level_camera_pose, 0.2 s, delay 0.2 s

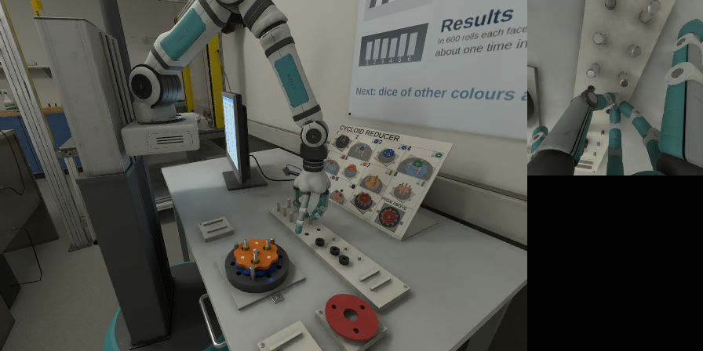R 135 385 641, 0 100 0, 99 0 -15, 10, tips 0 -13 147, 110 -36 132, 8 11 147, -8 11 148, -113 -36 129. Base. Camera 436, -1 37 93, 100 3 0
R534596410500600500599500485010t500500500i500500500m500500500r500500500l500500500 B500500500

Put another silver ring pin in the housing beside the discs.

R534592410500600500599500485000t500517490i499500501m490487491r510486491l505501504
